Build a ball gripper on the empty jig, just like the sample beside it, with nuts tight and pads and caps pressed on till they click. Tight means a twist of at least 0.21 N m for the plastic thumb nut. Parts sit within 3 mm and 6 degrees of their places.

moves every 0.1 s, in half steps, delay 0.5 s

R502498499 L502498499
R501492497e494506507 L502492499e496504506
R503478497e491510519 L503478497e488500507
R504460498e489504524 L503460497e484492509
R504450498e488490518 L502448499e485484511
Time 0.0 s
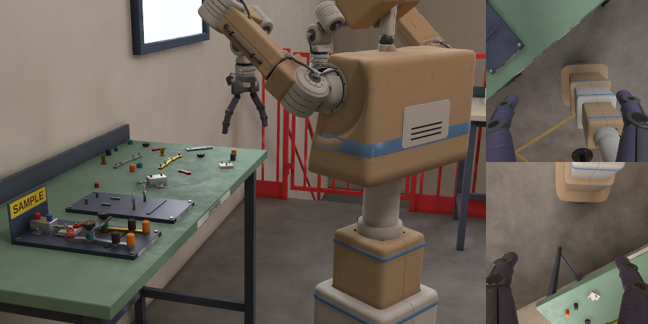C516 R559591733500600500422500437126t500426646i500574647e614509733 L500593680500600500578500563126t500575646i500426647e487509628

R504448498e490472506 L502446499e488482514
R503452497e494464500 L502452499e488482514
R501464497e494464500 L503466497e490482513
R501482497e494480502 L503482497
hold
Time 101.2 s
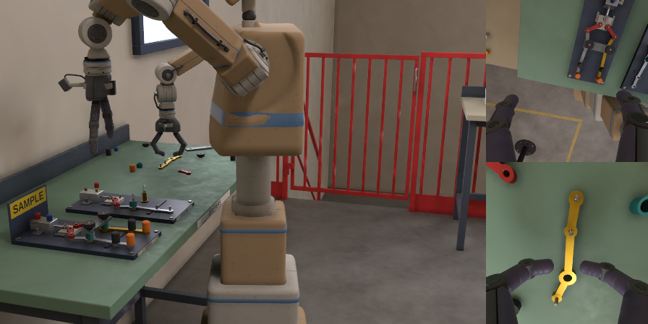C516 R430646788500600499402500519030t500476630i500523630e474544792 L420579578500600500503500600126t500575646i500426647e459498541

R496510491i500495500
R497520493t500503500i500495500
R501526497i500495500
R504524498t500502500i500495500
R504518498t500503500i500495500
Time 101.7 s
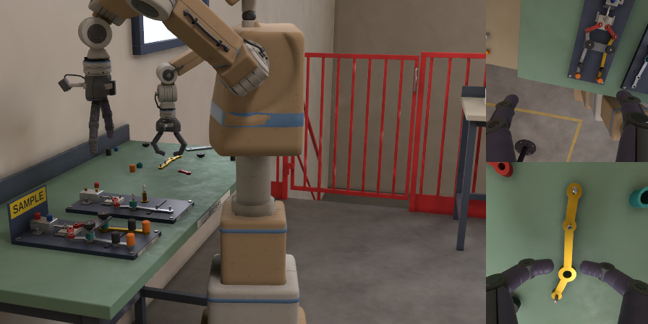C516 R430646788500600500402500520026t500479630i500521630e474544792 L420579578500600500503500600126t500575646i500426647e459498541

R502508499t500504500i500495500
Rt500504500i500495500
R501500497t500499500i500499500
Rt500500499i500497498
Rt500502498i500494497
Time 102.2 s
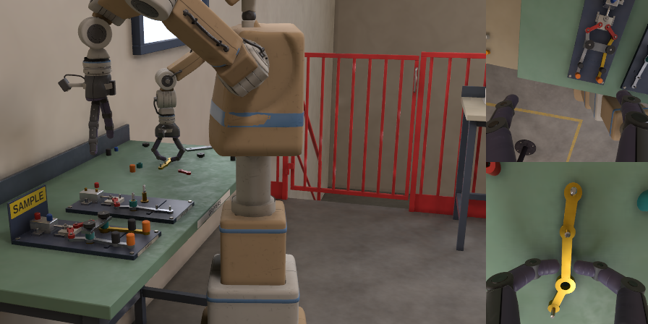C516 R429652787500600500402500519014t500484630i500514630e471547790 L420579578500600500503500600126t500575646i500426647e459498541

Rt500503498i500494497
R503494497t500504498
R504478494500498500500t500504499i500494498
R503456486500494500500
R503432462500486500500
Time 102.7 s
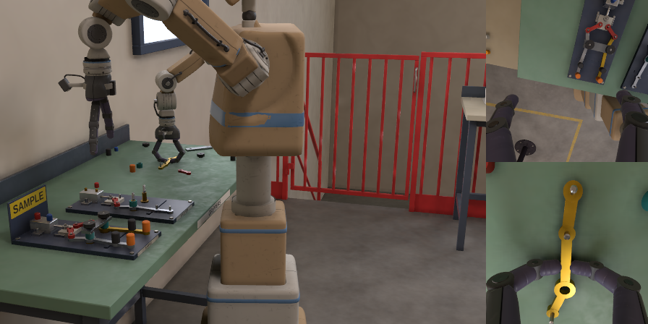C516 R429653788500600500402500520009t500485629i500511630e471547790 L420579578500600500503500600126t500575646i500426647e459498541

R504416431502476499500t500505498i500493497
R507424402502464499500e486466493 Le495500504
R505440378499454498500
R507468371499450498500
R506486365499448498500
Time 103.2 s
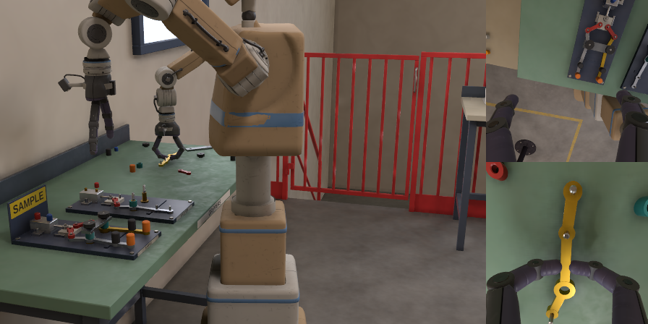C516 R429646784499600500401500515008t500486630i500510630e473544791 L420579578500600500503500600126t500575646i500426647e459498541

R509496366499448498500
R509496366499448498500e412492435
R510498368499450498500e410494419
R508496369500450500500e413498411
R507498367498450501500e421506399
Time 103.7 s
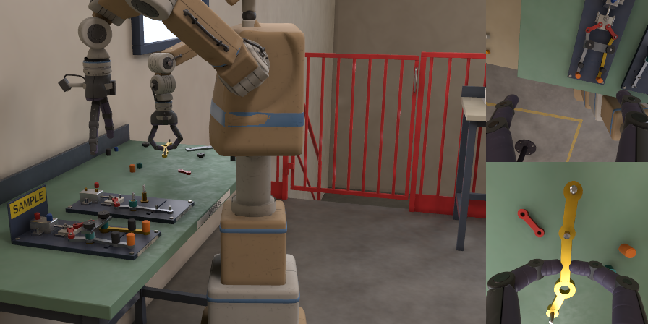C516 R430634759499600501402499481007t500486630i500510631e469539789 L420579578500600500503500600126t500575646i500426647e459498541

R507496367497450499500e428504391
R510498368499450498500e436504379
R509496371500450500500e448504376
R508498369498448501500e462502373
R507498371498450501500
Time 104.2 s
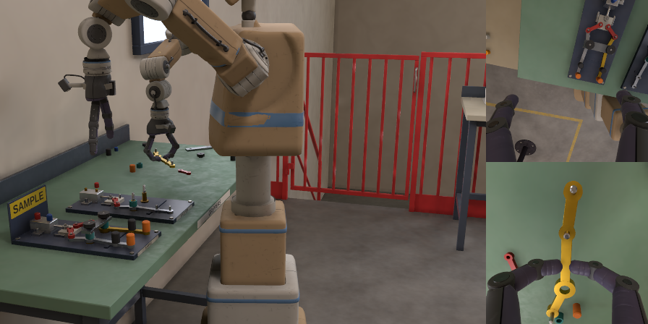C516 R431634725500600501420500440007t500486630i500510631e447538771 L420579578500600500503500600126t500575646i500426647e459498541

R506498380498454501500
R507498393498458501500
R508502425498470501500
R506502452498480501500
R503502481
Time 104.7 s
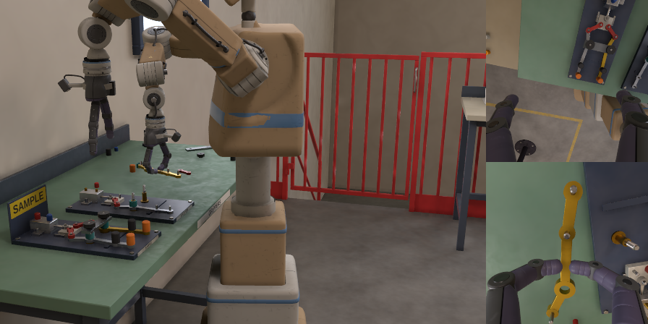C516 R433634688500600501458501409007t500486630i500510631e430539734 L420579577500600500503500600126t500575646i500426647e460498541

R502498495
hold
hold
R502504506501498497500
R503510507502496495500
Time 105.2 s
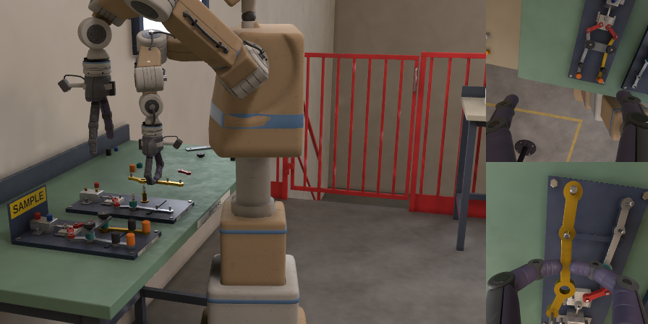C516 R434635670500600500481500402007t500486630i500510631e430540717 L420579577500600500503500600126t500575646i500426647e459498541

R505518507503498497500
R503524503
R503524501
R501516502500500500500
R503508503
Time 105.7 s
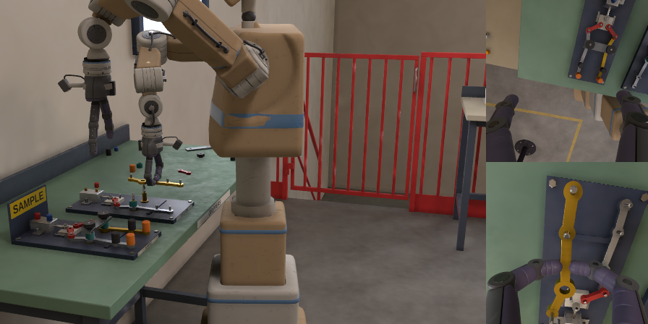C516 R434636670502600501482501402007t500486630i500510631e430541717 L420579577500600500503500600126t500575646i500426647e459498541

hold
hold
hold
hold
R503498501
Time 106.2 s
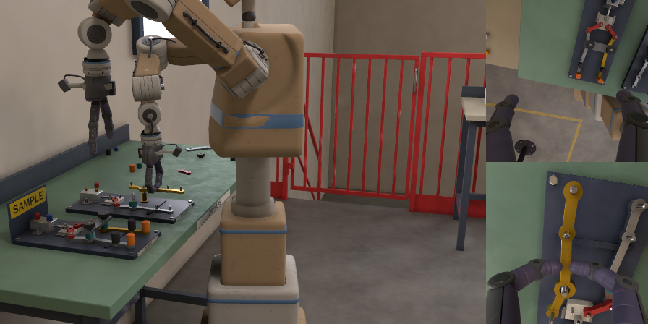C516 R434641671502600502482502402007t500486630i500510631e430545715 L420579577500600500503500600126t500575646i500426647e459498541

R502502499
R503506501
R501510502
R502510504
R503510503
R503510503
R503510501
R501508502
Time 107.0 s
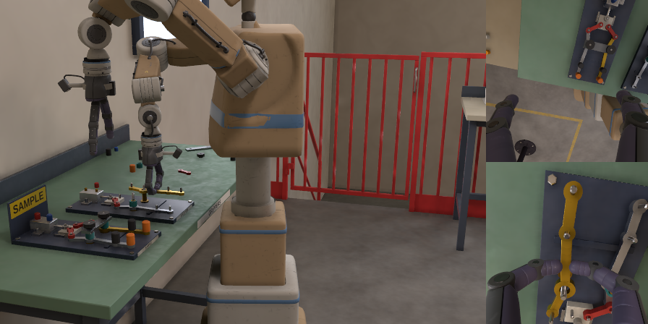C516 R434643670502600502482502402007t500486630i500510631e431546715 L420579577500600500503500600126t500575646i500426647e459498541

R503508501
R503510501e501502493
R501510502
R502508504
hold
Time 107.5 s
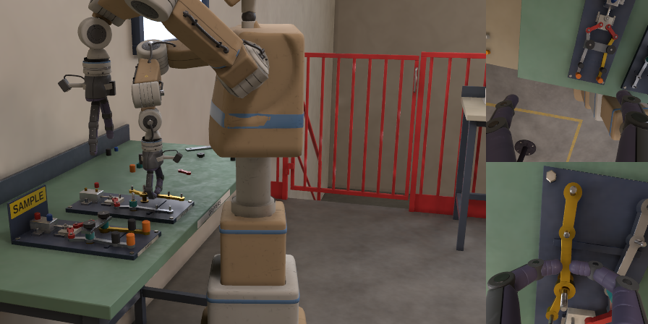C516 R434646670502600502482502402007t500486630i500510631e431548715 L420579577500600500503500600126t500575646i500426647e459498541

hold
Rt500504498i500493496
Rt500502499i500496498
Rt500499500i500500501
R503496501t500497500i500502500
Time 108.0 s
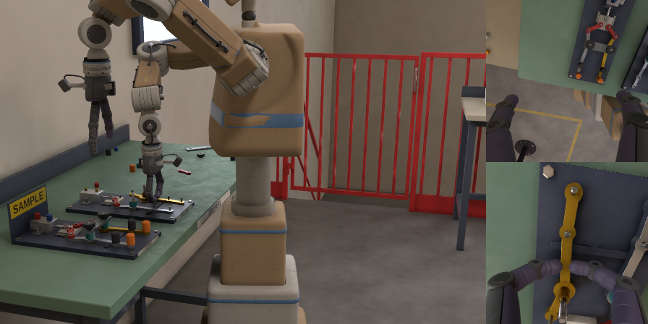C516 R434648670502600502482502402007t500486630i500510631e431549714 L420579577500600500503500600126t500575646i500426647e459498541

R501492502t500496500i500504500
R502480504500502500500t500489501i500513499
R504464509t500492500
R507454527500504500500t500495500i500508500
R511454552499510503500
R514468585499516503500
R518486610499520503500
